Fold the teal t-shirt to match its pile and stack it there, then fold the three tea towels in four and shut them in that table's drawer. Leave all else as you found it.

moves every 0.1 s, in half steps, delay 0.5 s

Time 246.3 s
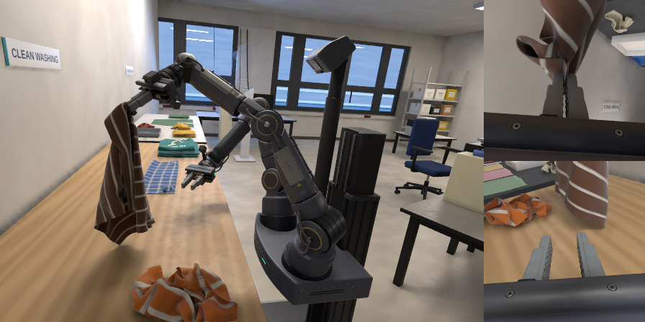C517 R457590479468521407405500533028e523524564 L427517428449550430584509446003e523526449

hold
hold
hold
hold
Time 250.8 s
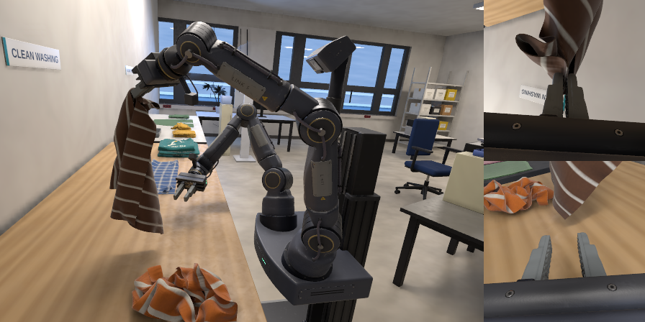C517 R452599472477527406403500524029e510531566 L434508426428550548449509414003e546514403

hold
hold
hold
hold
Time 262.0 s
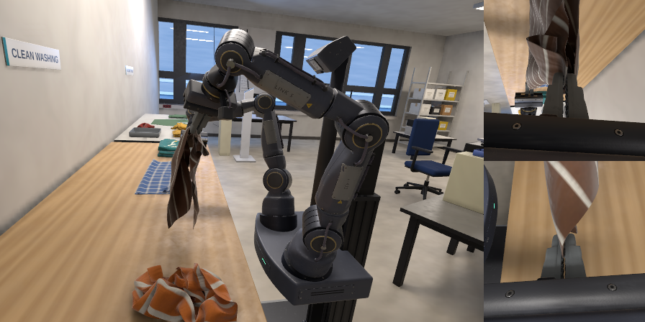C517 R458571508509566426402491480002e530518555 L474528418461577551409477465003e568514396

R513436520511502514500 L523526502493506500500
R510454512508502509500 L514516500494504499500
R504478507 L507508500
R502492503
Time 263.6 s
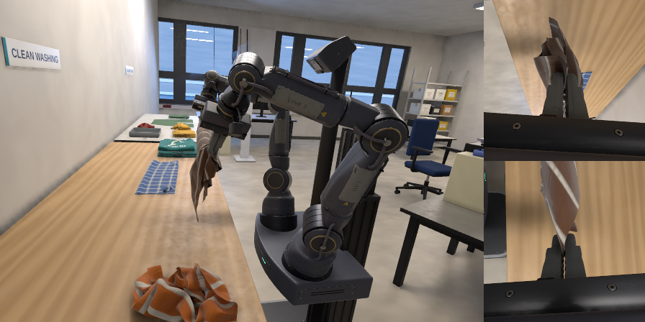C517 R463542522491579440405475481002e544514550 L484540420468584545405474481003e577515395

R500534500501500502500 L499538498
R497554499 L496558498497500499500
R493562497503502501500 L494568499496500500500
R488568500503502501500 L492574498496500500500
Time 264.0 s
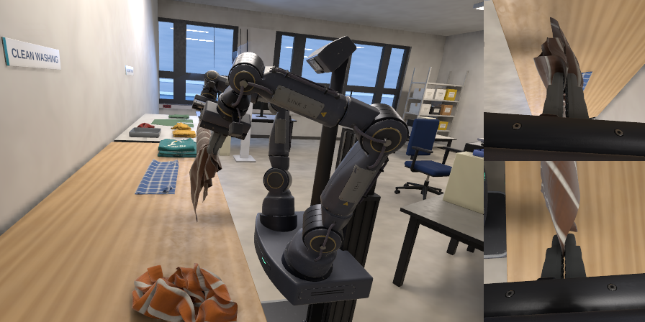C517 R463542522491579440405475481002e544514550 L484540420468584545405474481003e577515395

R486566500504500502500 L488572496496498500500
R483568499504500502500 L485572495496498498500
R480566498 L482568495
R472564497503502501500 L474564493496500498500
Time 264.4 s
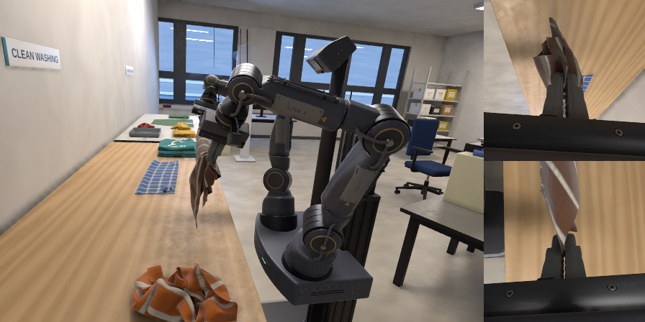C517 R463549522490580440405474481002e545514550 L483548419468584544405474481003e578515395

R463560495503502501500 L465560489
R454558491504502502500 L456558487496498498500
R449556490 L451558486496498498500
R445556488503500501500 L445556485
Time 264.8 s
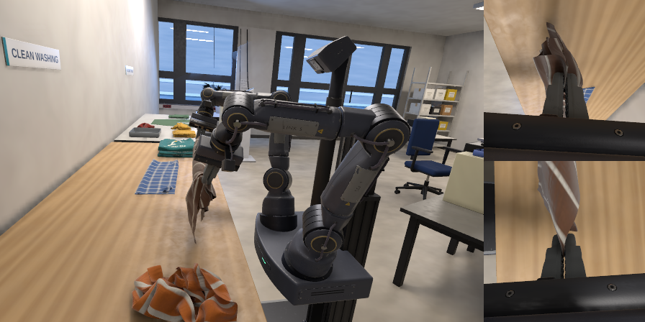C517 R460563521490581442405474481002e544514551 L480563419468585542405474481003e577515395

R443554489503502501500e435524520 L444554486496500498500
R443550489504502502500 L442552487
R445548492 L442550487496498498500e425508512
R447546491502500503500 L445548488496498498500
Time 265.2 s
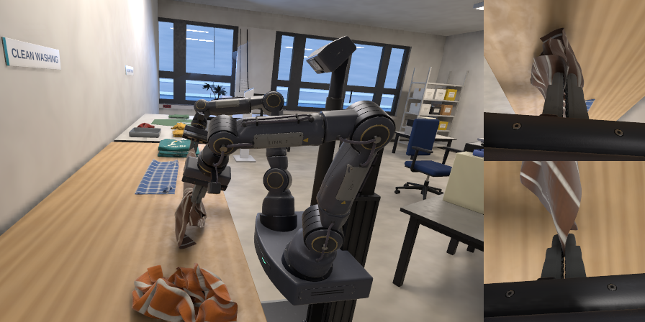C517 R452576520489582444405474481002e536516553 L473576417470586540405476481003e568514396

R445548492502502503500 L445546488494498499500
R446546489 L448546488493498497500
R445546488500502504500 L444546491493498497500
R443544489500500504500 L441544490493498497500
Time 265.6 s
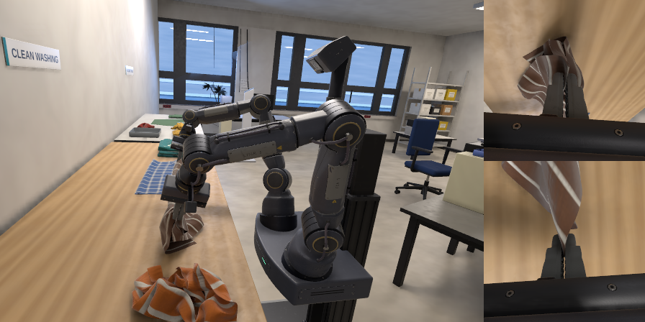C517 R440588518489583446405475481002e522520557 L461588415472588538404477482003e553515397

R443540489500500504500 L440544488493498497500
R442540487502500503500 L439542487495498496500
R443538484502502503500 L439540487495500496500
R438538485500502504500 L436540486493500497500
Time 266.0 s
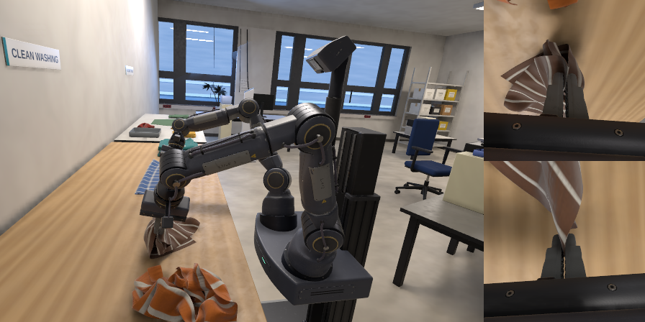C517 R428598515487584447405474481002e510526558 L449598412473590535404479481003e538518399

R439534489500502504500 L440538488494498499500
R452524492500500504500 L454528491494498499500
R468514494 L470516493
R485504498 L488504496
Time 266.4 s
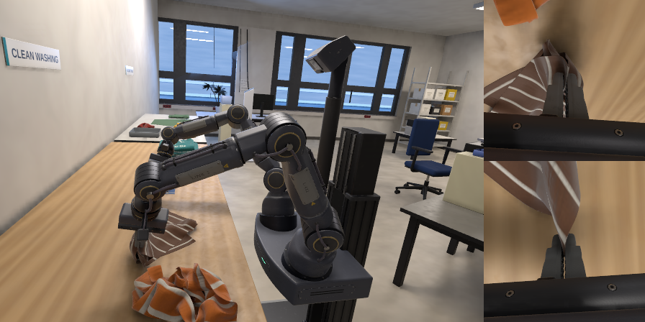C517 R416607513485584448406472481002e498534557 L437608410476592531404481481003e524525400

L498500497
hold
hold
hold
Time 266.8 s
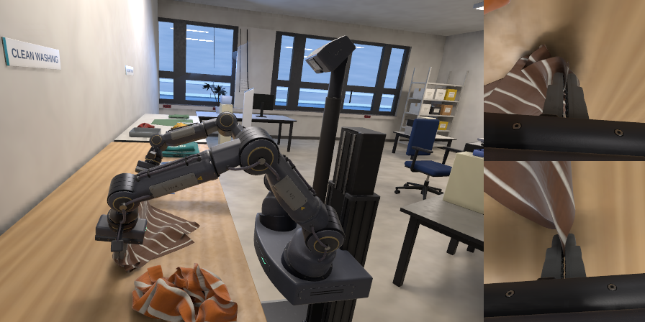C517 R404615510484584448406470481002e488542554 L424615408478593528403483481003e511534402

hold
L502498499499500498515
L502498499499500498511
hold
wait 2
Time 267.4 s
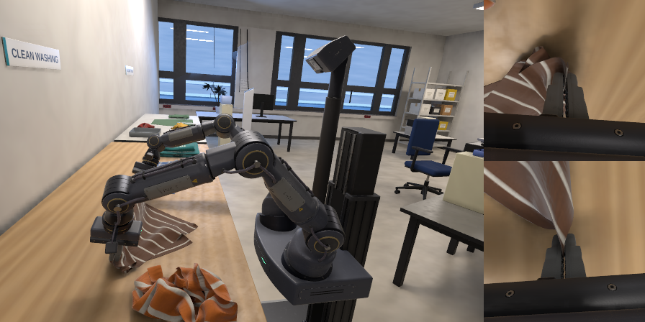C517 R402616510483584448407469481002e486544553 L422616407477594527403482481003e509535402

hold
L503498501501500502514
L503494501
L503484501500498500516
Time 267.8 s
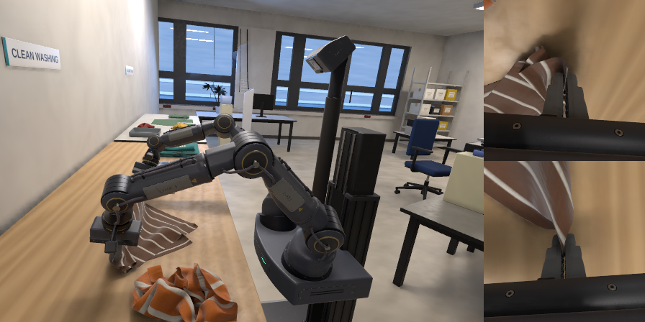C517 R402616510483584448407469481002e486544553 L422616407478594527403483481010e509535402

L505462504498496497500
L510442505496494493504e508484523
L518430510495492492500
L528436518494488490500
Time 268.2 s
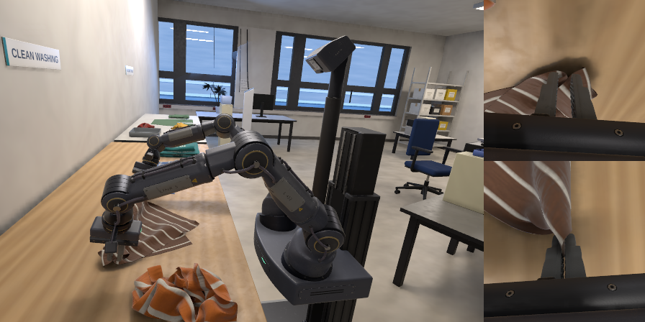C517 R402616510483584448407469481002e486544553 L422616407478594527403483481014e509535402

L541460526494480490500
L553480538492472488500
L566490555494470487500
L572490565494472487505
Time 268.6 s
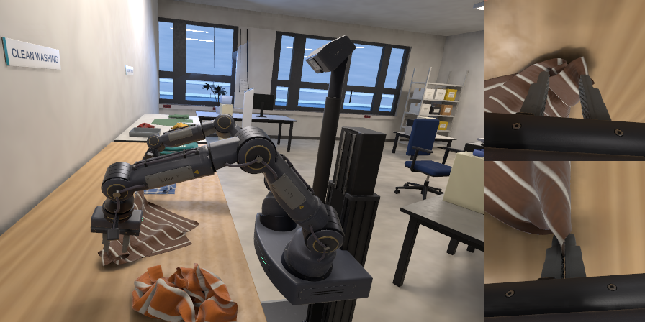C517 R402616510483584448407469481002e486544553 L424608408480595525404485478034e511533404

L578492574494472487500
L578496578494470487500
L572498580494470487500
L565498580492472488497
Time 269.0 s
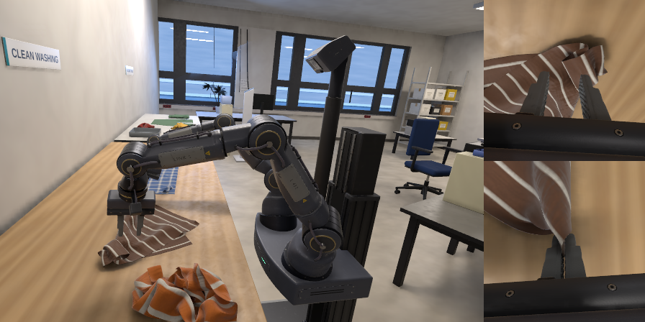C517 R402616510483584448407469481002e486544553 L432600414484597517407491464034e517526410

L557502582494472490500e525490550
L548508579495474492500e516496551
L541516583495474492500e507500552
L536520586495474492500e499504555
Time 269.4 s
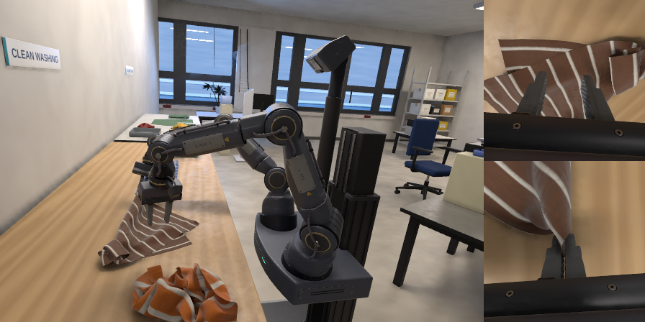C517 R402616510483584448407469481002e486544553 L449599432490599510418497443039e530517420

L531526589496474493500e494510561
L524526582496478493500e491514560
L515522564497484495500
L509514540499490498500
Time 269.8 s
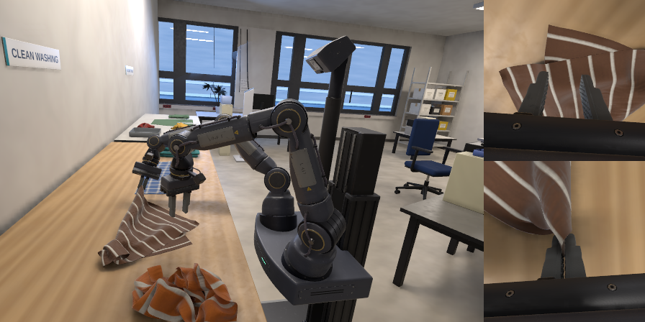C517 R402616510483584448407469481002e486544553 L458600447495600504429499430036e534516427

L506506517500494500500
hold
hold
hold
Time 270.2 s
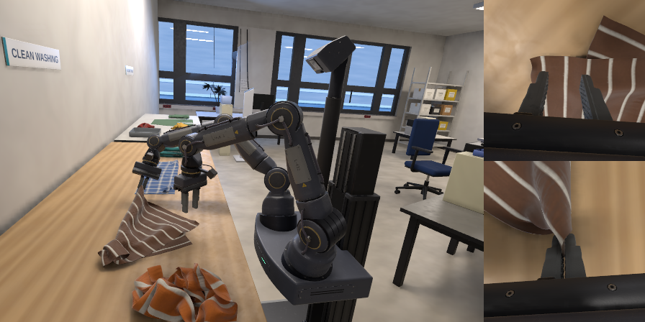C517 R402616510483584448407469481002e486544553 L464606466500600500442499418036e533518441

hold
L504512510
L507526519500498500503
L509542530
L508550531500498500497
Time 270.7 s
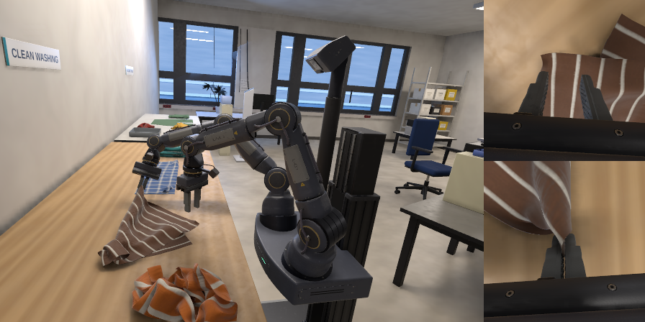C517 R402616510483584448407469481002e486544553 L464607468500600499445499417036e532518443

L507560522500498500500
L504558510
L504548502503498501500
L503532501
L503514498
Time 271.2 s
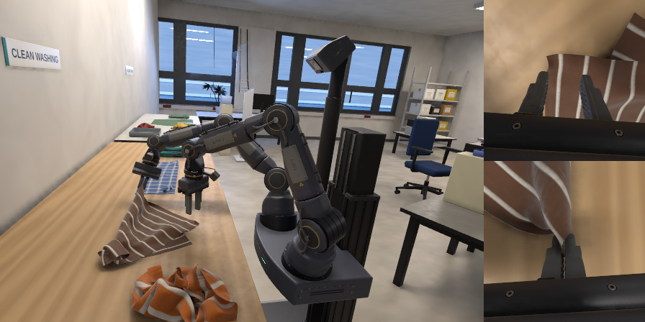C517 R402616510483584448407469481002e486544553 L465612472500600499445499416036e531520446

hold
hold
L502504496500500500495
L498504494500500500491
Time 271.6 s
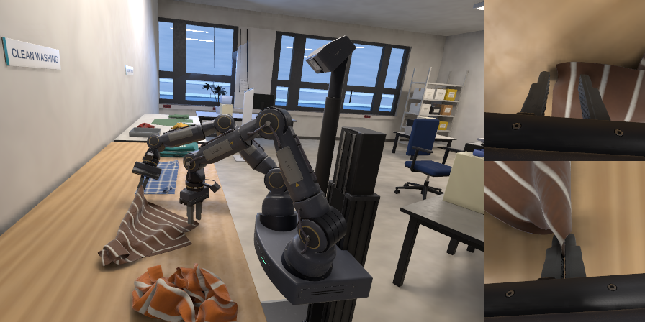C517 R402616510483584448407469481002e486544553 L465624475500600500447500415033e527524450

L497504492
L496504490500500500486
L499504491
L501502494500500500495
L500504493
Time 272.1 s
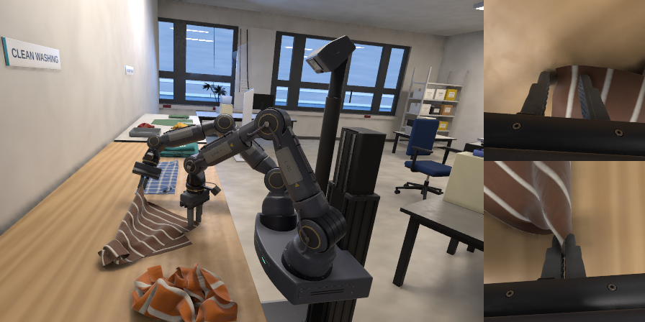C517 R402616510483584448407469481002e486544553 L466625475500600500447500415033e527524450

L500504493502500499496
L499504491
L499504491500500500497
hold
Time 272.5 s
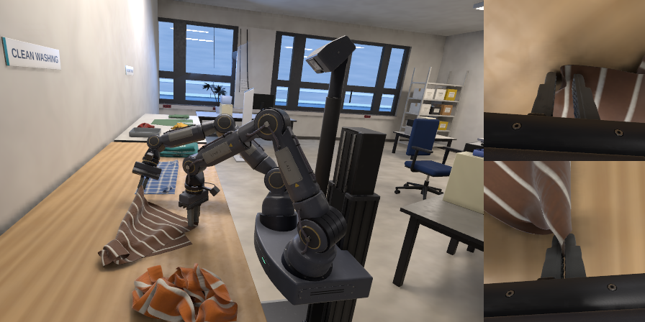C517 R402616510483584448407469481002e486544553 L465625474499600500447499415014e526524450

L500504493
hold
hold
hold
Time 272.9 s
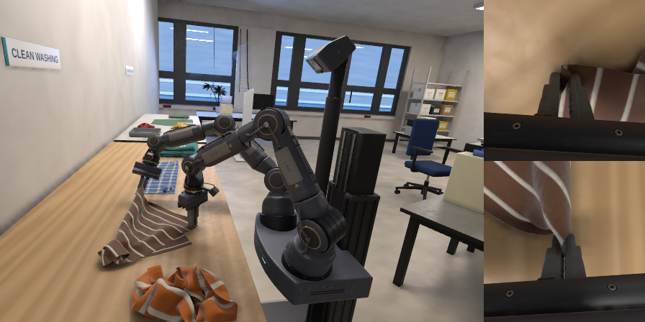C517 R402616510483584448407469481002e486544553 L464625473500600500447500415007e526524449

hold
hold
hold
hold
